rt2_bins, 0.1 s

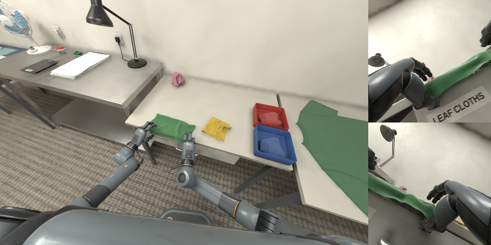R 518 33 799, 87 5 -49, 49 -9 87, 58, tips 17 9 124, 27 84 125, 6 85 125, -13 40 67. L 562 249 795, 77 -41 -49, -49 13 -86, 58, tips 16 -10 124, 27 -84 125, 6 -84 125, -13 -40 66. Base. Head 6 50. Camera 127 8 1422, 64 7 -77, 10 -99 0

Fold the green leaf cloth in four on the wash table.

0 128 128 129 128 128 128 104 128 128 128 128 128 128 128 128 128 128 128 128 128 128 129 128 128 128 111 128 125 128 128 129 128 128 129 128 128 128 128 128 128 128 128 128
